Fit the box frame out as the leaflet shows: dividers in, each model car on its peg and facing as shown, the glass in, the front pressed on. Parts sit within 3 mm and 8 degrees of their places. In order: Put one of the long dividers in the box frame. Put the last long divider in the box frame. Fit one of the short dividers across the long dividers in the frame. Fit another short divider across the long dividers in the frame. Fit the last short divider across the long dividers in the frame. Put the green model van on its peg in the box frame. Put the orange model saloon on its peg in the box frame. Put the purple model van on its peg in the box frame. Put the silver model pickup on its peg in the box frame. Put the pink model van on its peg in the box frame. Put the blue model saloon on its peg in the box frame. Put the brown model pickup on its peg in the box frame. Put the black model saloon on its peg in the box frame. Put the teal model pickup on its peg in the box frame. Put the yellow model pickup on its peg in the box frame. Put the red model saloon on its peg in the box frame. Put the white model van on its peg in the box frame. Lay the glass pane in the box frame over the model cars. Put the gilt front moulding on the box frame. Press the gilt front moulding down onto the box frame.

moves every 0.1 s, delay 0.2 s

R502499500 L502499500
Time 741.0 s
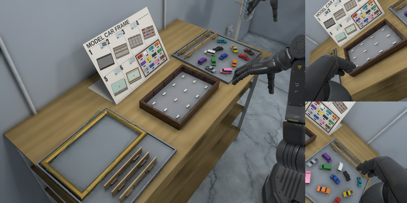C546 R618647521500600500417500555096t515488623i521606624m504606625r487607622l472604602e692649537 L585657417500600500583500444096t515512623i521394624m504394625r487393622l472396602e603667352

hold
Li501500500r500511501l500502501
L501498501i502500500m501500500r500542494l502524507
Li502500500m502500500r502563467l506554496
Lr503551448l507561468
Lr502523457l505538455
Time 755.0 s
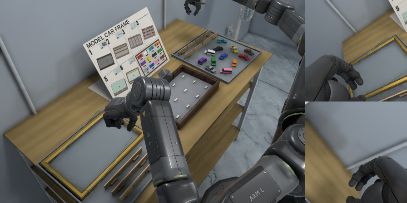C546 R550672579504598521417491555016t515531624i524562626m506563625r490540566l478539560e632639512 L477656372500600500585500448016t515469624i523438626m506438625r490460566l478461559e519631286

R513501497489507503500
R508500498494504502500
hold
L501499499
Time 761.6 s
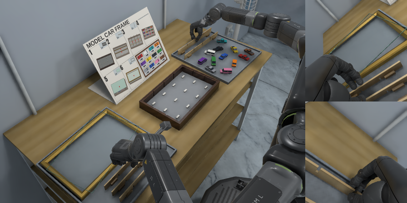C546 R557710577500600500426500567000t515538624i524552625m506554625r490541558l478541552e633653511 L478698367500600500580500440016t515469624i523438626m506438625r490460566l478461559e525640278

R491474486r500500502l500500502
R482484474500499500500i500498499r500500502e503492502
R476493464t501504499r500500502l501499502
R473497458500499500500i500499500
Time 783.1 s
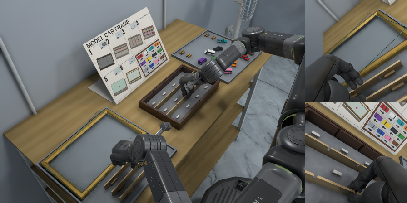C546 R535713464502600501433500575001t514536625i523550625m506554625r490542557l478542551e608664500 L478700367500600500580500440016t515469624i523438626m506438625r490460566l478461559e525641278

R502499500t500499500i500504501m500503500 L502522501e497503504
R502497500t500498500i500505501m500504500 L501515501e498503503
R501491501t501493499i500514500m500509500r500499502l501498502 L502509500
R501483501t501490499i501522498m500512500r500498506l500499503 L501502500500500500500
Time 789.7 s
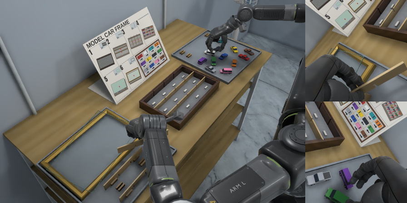C546 R577698532500600500400500510027t515526625i524568625m506568625r490540566l478539559e673639506 L492700397500600500537500407001t515462625i524446626m506445625r490459561l479460555e511644299

L522499549501527500500e484502548
L523499549500527500500
L522498549500526500500
L522499548501526500500
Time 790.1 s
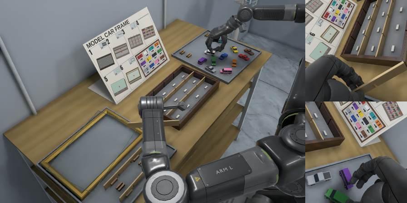C546 R576698532500600500400500510027t515526625i524568625m506568625r490540566l478539559e673640506 L499700414500600500506500400001t515462625i524446626m506445625r490459562l479460556e506645313

L523500548501527500500
L523499548501527500500
L522499546500525500500
L520499543501523500500e510503557
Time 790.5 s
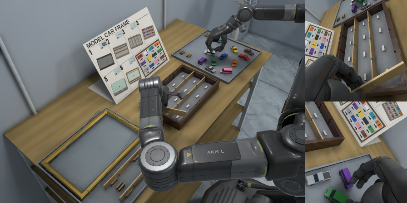C546 R576698532500600500400500510027t515526625i524568625m506568625r490540566l478539559e673640506 L510700437500600500465500406001t515462625i524446626m506445625r490459562l479460556e504649341

L514499531501517500500
L508499517501510500500
L503502505
L501504500
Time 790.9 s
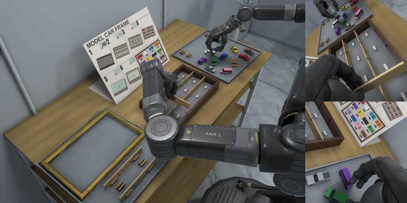C546 R576698532500600500400500510027t515526625i524568625m506568625r490540566l478539559e673639506 L516700452500600500441500419001t515462625i524446626m506445625r490459562l479460556e506650357

hold
L500501499500500501500
hold
hold
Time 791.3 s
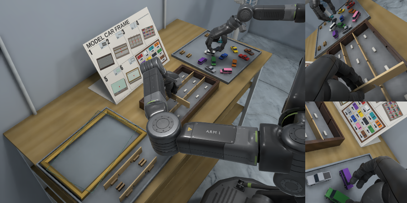C546 R576698532500600500400500510027t515526625i524568625m506568625r490540566l478539559e673639506 L517701453501600500439500421001t515462625i524446626m506445625r490459562l479460556e507651359

hold
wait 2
L501498498
hold
hold
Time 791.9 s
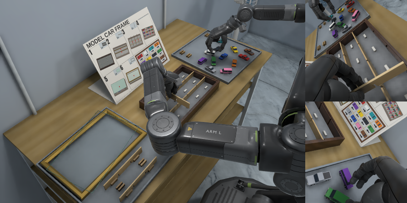C546 R576698532500600500400500510027t515526625i524568625m506568625r490540566l478539559e673639506 L517702453500600500439500421001t515462625i524446626m506445625r490459562l479460556e507651359

L500499498
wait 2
L500504498500498498500
L500509497500495496500
L500509496
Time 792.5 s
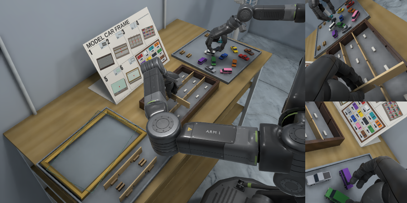C546 R576698532500600500400500510027t515526625i524568625m506568625r490540566l478539559e673639506 L517702453500600500439500421001t515462625i524446626m506445625r490459562l479460556e507651359

L501506497
L502503500
L502502501
L501502501
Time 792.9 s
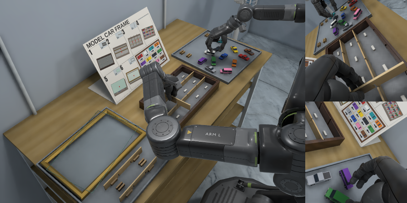C546 R576698532500600500400500510027t515526625i524568625m506568625r490540566l478539559e673639506 L517705452503600500442502418001t515462625i524446626m506445625r490459562l479460556e508653358

L499502500
L499501499501500501500
L500500499
L500500498
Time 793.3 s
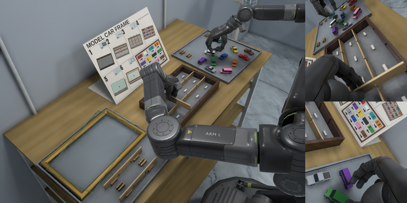C546 R576698532500600500400500510027t515526625i524568625m506568625r490540566l478539559e673639506 L517706453503600500442502419001t515462625i524446626m506445625r490459562l479460556e508654358

L500501497501500501500
L500501497
L501501498501500501500
L501500499501500501500
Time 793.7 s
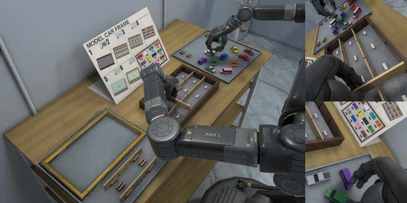C546 R576698532500600500400500510027t515526625i524568625m506568625r490540566l478539559e673639506 L517707453502600501442502419001t515462625i524446626m506445625r490459562l479460556e508654357

L501500499
hold
hold
hold
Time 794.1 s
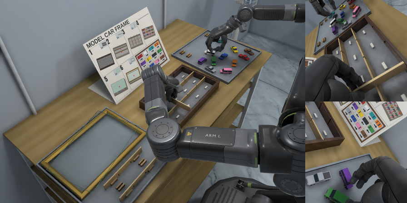C546 R576698532500600500400500510027t515526625i524568625m506568625r490540566l478539559e673639506 L517707453501600502442502419001t515462625i524446626m506445625r490459562l479460556e508655357

L501501499t501491497i499504499m500503499
L501504498t502487495i498506498m500505498r500500498l500499498
L501507498t502486495i498507497r500500497
L500508498i498508497m499506497l500499498
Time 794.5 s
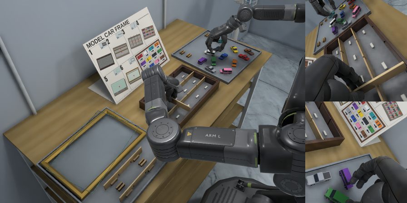C546 R576698532500600500400500510027t515526625i524568625m506568625r490540566l478539559e673639506 L517708453501600502442502419000t515461625i524446626m506445626r490459562l479460556e508655357

L500509499t502488496r499499497l500499498
L501509499l500499498
L500508499
L500506499r500499498l500500498
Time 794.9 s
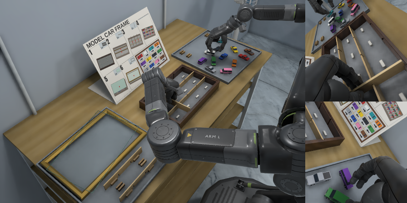C546 R576698532500600500400500510027t515526625i524568625m506568625r490540566l478539559e673639506 L517712453501600502442502419000t515460624i524447626m506445626r490458558l478459553e508657357

L500503498
hold
hold
hold
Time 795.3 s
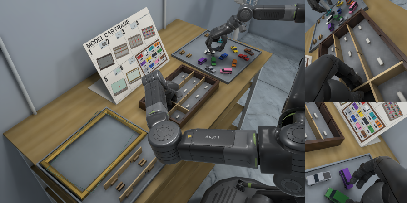C546 R576698532500600500400500510027t515526625i524568625m506568625r490540566l478539559e673639506 L517714453501600502442502419000t515460624i524447626m506446625r490457556l478458551e509658357

Rt500499500i500502501m500499500
Rt500491501i499511502m500492496
Rt500478502i497524502m499479478
Rt500468499i495530499m500477462
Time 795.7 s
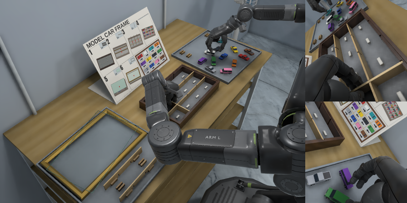C546 R576698532500600500400500510030t515523625i524572626m506566624r490540566l478539559e673639506 L517714453501600502442502419000t515460624i524447626m506446625r490457556l478459551e509658357

Rt500472497i494526496m500488460
Ri494514496m501496473
Rm501500488
Rm500499495
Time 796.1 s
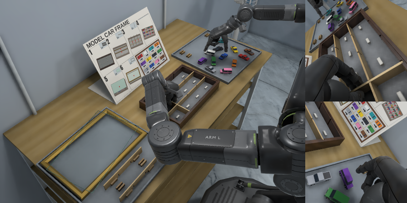C546 R576698532500600500400500510069t515490624i517604624m506544579r490540566l478539559e673639506 L517714453501600502442502419000t515460624i524447626m506446625r490457556l478459551e509658357

Rm500500498
Rt501509501i500495501 Lt501494498i499504499m500503499
R500498499t500511501i500489501 L500501499t501500500i500501500m500501500
Rt500512501i500489501 Lt500501500i500499500m500499500
Rt500512500i500488500 Lt500501500i500498500m500498500
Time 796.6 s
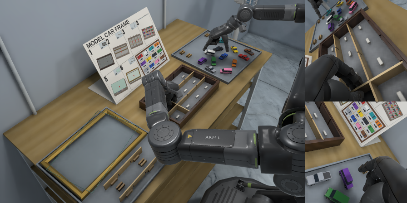C546 R576698532500600500400500510064t515494624i515602625m506544574r490540566l478539559e673639506 L517714453501600502442502419000t515461624i524446626m506445625r490457556l478459551e509658357

Rt500512500i500487500 L500499499t500502500i500497500m500497500
Rt500512500i500487500 L500497499t500503500i500497500m500497500
Rt500512500i500487500 L501493499t500506500i500492500m500494500r500502503l500501503
R501498498t500510500i500487500 L501487499i500494500r500503504e497491500
